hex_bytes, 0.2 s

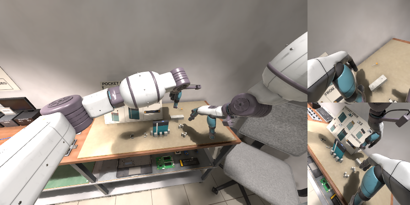R 259 446 367, 0 100 0, -48 0 88, 119, tips 21 -14 152, 30 130 154, 6 130 154. L 135 420 546, 0 100 1, -1 1 -100, 33, tips 23 -21 139, 23 -95 141, 8 -54 93. Camera 588, 0 61 79, 100 0 0

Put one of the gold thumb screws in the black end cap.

7FD7FB80080080080100080080080080080080080080080098B5DA88C7E47E88A3CD38097B47E080F8587EE800800800
